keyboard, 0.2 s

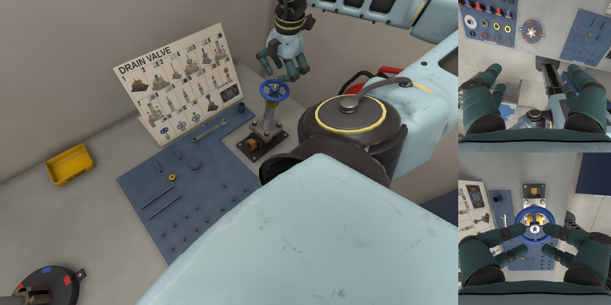R 136 380 481, 6 100 4, 64 -1 -76, 20, tips 19 -18 109, 19 18 109, -19 18 109, -19 -18 109. L -417 88 -49, 0 100 0, 61 0 79, 100, tips 19 58 131, 19 -58 131, -19 -58 131, -19 58 131. Base. Head -52 58. Camera 669, 0 85 53, 100 0 0

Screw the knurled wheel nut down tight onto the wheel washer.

R> a30 f2 s17 L> x1
